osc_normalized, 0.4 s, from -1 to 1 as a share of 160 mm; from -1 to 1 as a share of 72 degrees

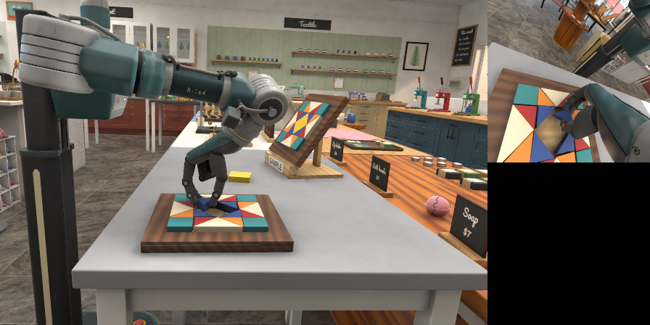R 368 -385 43, 0 0 -100, -90 43 0, 17, tips 14 30 124, 24 62 125, 6 63 125, -10 42 56, -22 42 51. Base. Camera 387 -1028 261, 8 97 -22, 100 -7 5

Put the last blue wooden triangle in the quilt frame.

[-0.032, 0.044, 0.003, 0.003, 0.004, -0.184, 0.94, 0.000, 0.000, 0.000, 0.000, 0.000, 0.000, 0.000, 0.000, 0.000, 0.000, 0.000, 0.000, 0.000, 0.000, 0.000, 0.000, 0.000, 0.000]
